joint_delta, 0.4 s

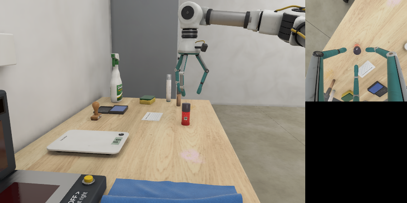R joints 64 124 -58 83 -74 97 154, 203 -719 137, 0 0 -100, 99 -15 0, 72, tips 0 -43 200, 37 21 200, -36 21 200. Torso joints 280. Base. Camera 526 181 314, -19 -95 -23, -98 20 1

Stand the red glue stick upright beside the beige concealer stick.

R506499485508501489504496t500503500i497499500m502498500 B500500500
